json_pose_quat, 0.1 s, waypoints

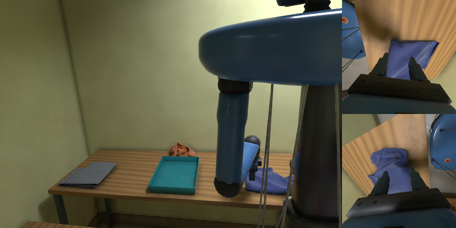R 363 -114 114, 35 0 -94, -93 10 -34, 55. L 383 101 116, 34 -7 -94, 94 -7 35, 55. Base. Camera -698 281 746, 94 21 -25, 20 -98 -7
{"right": {"position": [0.363, -0.114, 0.114], "rotation": [0.130, -0.659, 0.731, -0.119], "gripper": 0.055}, "left": {"position": [0.383, 0.101, 0.116], "rotation": [0.142, 0.725, 0.665, 0.105], "gripper": 0.055}, "base": [0.000, 0.000, 0.000]}

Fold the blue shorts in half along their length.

{"right": {"position": [0.373, -0.112, 0.084], "rotation": [0.130, -0.659, 0.731, -0.122], "gripper": 0.060}, "left": {"position": [0.392, 0.103, 0.086], "gripper": 0.060}}
